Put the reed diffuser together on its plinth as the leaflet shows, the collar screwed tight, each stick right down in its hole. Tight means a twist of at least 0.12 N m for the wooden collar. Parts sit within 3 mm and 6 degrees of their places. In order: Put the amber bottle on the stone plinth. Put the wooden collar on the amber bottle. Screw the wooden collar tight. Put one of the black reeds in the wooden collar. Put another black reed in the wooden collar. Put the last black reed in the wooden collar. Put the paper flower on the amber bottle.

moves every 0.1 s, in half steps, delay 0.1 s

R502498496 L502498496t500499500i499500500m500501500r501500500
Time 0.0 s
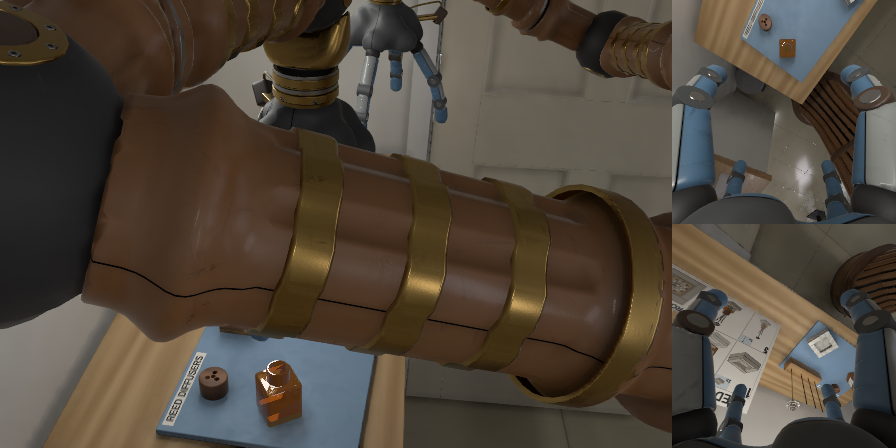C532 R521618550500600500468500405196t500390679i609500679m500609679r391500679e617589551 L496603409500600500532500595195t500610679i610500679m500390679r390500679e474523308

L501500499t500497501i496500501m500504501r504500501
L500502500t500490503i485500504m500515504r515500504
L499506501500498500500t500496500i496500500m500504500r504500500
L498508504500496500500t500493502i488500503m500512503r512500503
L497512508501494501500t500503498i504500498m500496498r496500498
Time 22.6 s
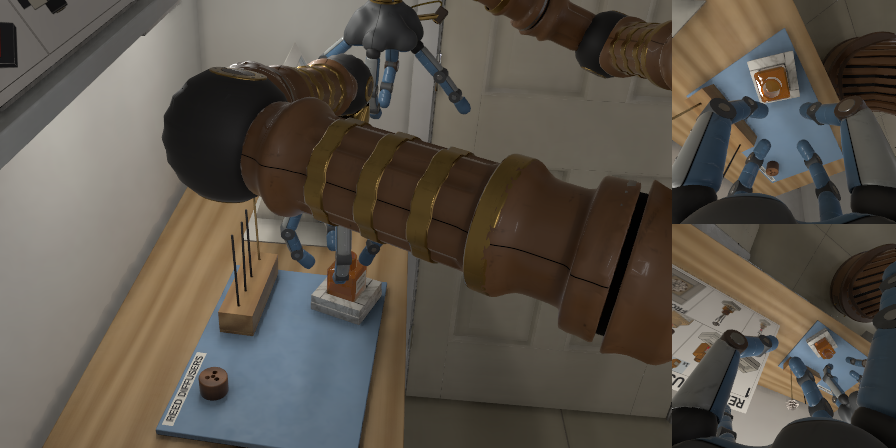C532 R521618550500600500468500405030t500475679i646500658m500524678r354500658e617589551 L503655486499600500599501515067t500544679i543500679m500457679r456499679e482558388

L486498461500462500500
L484498461500462500500
L481500461499464499500
L477502459499464499500
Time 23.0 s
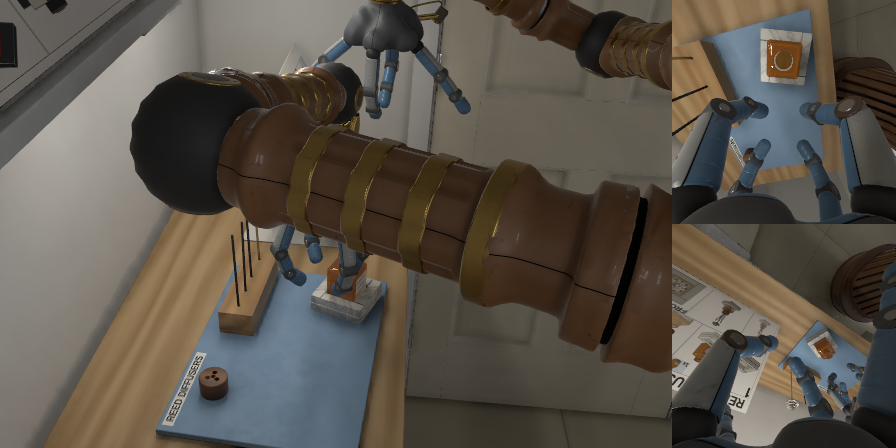C532 R521618550500600500468500405030t500475678i646500658m500524678r354500658e617589551 L500655478499600500590501544067t500544679i543500679m500457679r456499679e478556380

L477502459500462500500
L478502461500462500500
L478504461500462500500
L478504463500464500500
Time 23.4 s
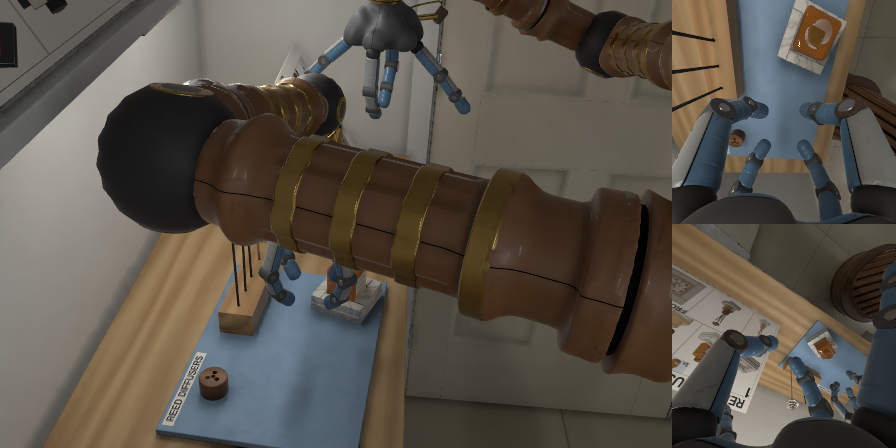C532 R521618550500600500468500405030t500475679i646500658m500524678r354500658e617589551 L494656469500600500573500568067t500544679i543500679m500457679r456499679e474555372

L475504466500464500500i499500500m500501500r501501500
L475506466500462500500t500499500i500501500
L475506466500462500500
L473506468500462500500
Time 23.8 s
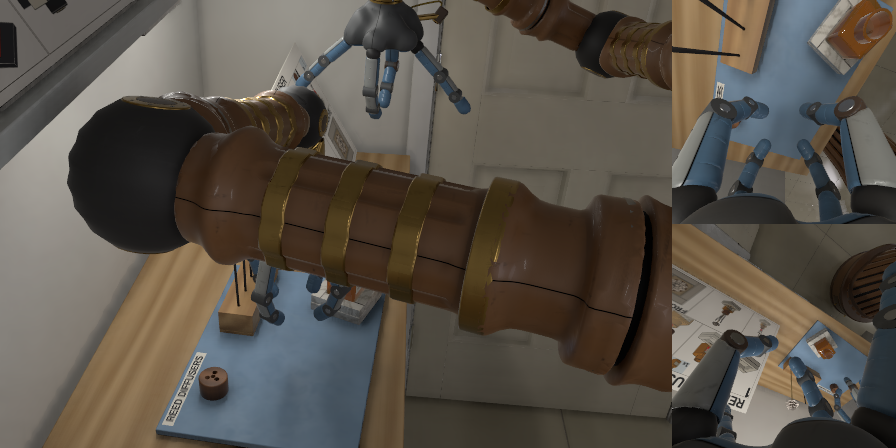C532 R521618550500600500468500405030t500475679i646500658m500524678r354500658e617589551 L489658462500600500551500586066t500543679i543500679m500457679r457500679e472555365

L472508469500464500500
L469508469500464500500
L470508470500462500500
L472508475500462500500
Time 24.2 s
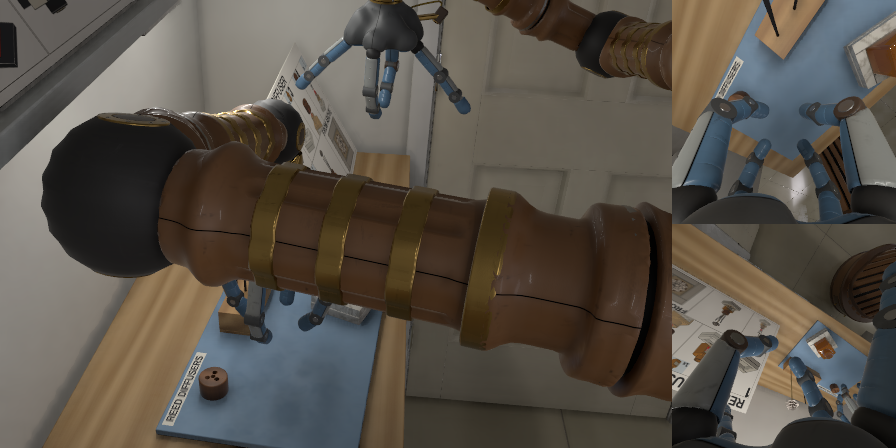C532 R521618550500600500468500405030t500475679i646500658m500524678r354500658e617589551 L483660456500600500528500596066t500543679i543501679m500458679r457500679e470555358

L474508477500464500500
L473508479500462500500e496516487
L473510479500462500500
L473510482500464500500
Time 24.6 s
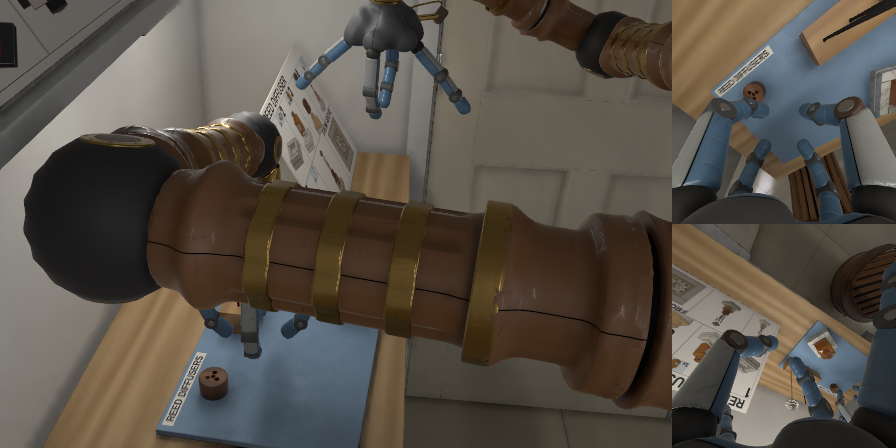C532 R521618550500600500468500405030t500475679i646500658m500524678r354500658e617589551 L476662452500600500498500600066t500543679i543501679m500458679r457500679e468557353

L472508484501464501500i499499500
L475510485500462500500
L478510485500462500500
L478512488500462500500
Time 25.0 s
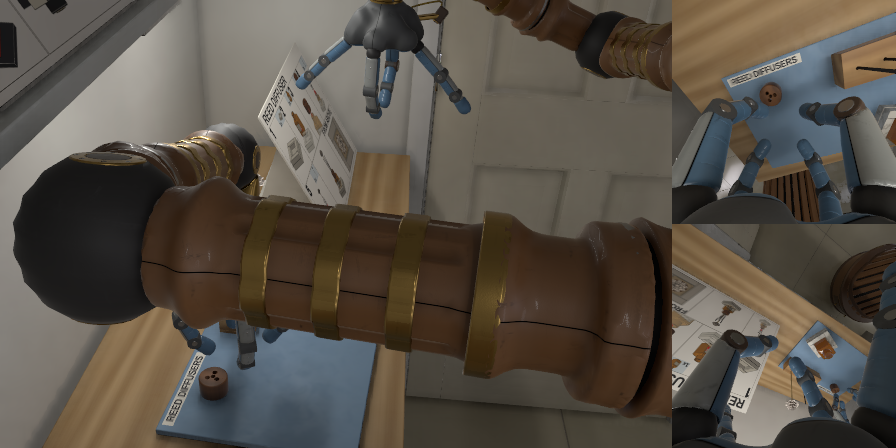C532 R521618550500600500468500405030t500475679i646500658m500524678r354500658e617589551 L469665448501600500466500594066t500543679i542500679m500458679r457500679e468558350

L478514490500462500500
L479514492500464500500
L483514494500464503500
L485512495500462503500
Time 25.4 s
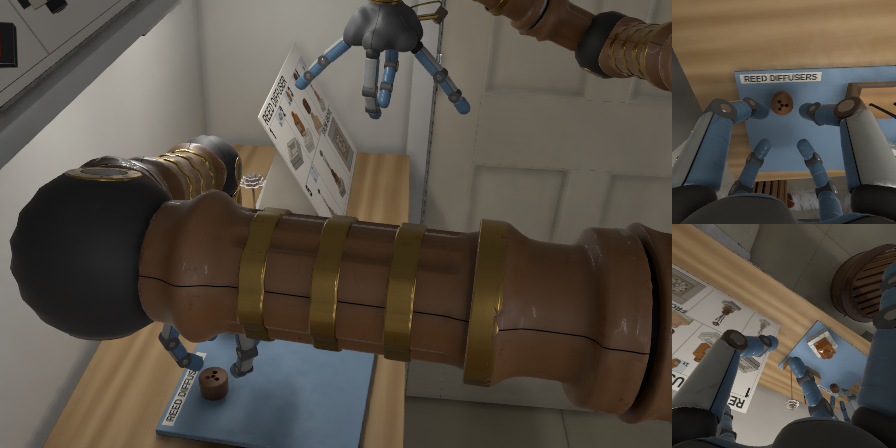C532 R521618550500600500468500405030t500475679i646500658m500524678r354500658e617589551 L464668447501600500441501580066t500543679i542500679m500458679r457500679e467560349

L486512496501462501500
L487512498500466500500
L492512497500468500500
L496510498500474500500
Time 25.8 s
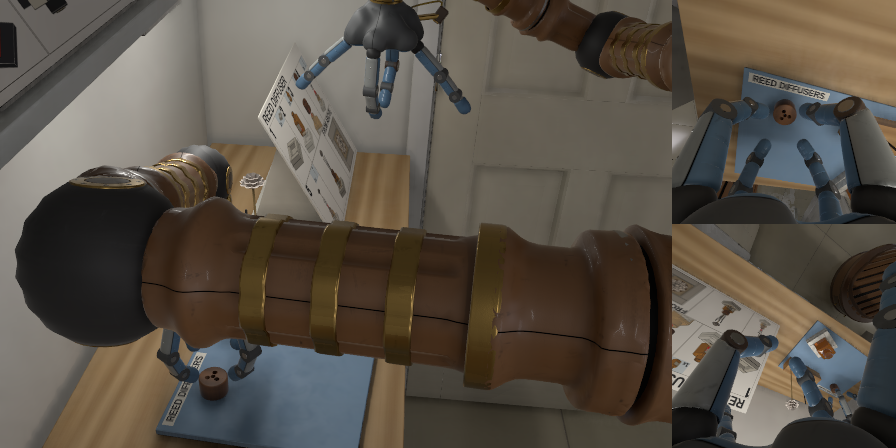C532 R521618550500600500468500405030t500475679i646500658m500524678r354500658e617589551 L461671446500600500423500563066t500543679i542500679m500458679r457500679e467562349

L497508497501480501500i499500500m500502500r501500500
L500504497501486501500t500499500i500501500m500501500
L500502497500492500500
hold
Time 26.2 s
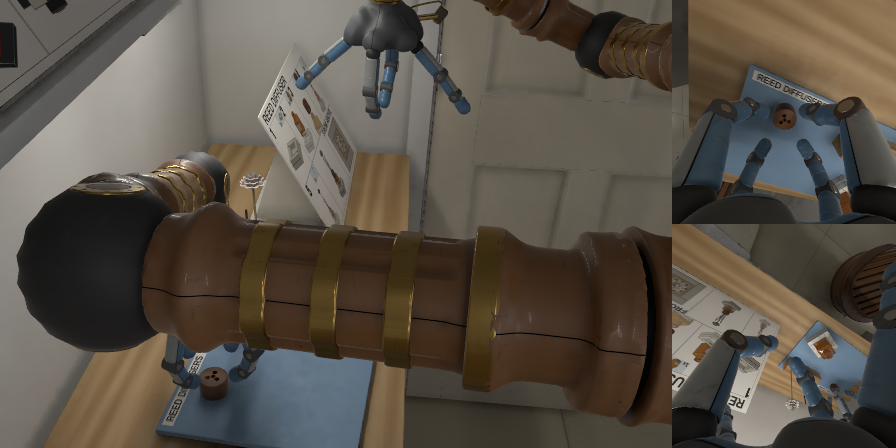C532 R521618550500600500468500405030t500475679i646500658m500524678r354500658e617589551 L460673446500600500413500549064t500542679i542500679m500459679r458500679e468563349

hold
hold
L503502497t500499500i499500500r501500500
L503508497t500500501m500501500
L501514499t500497499i495500498m500506498r505500498
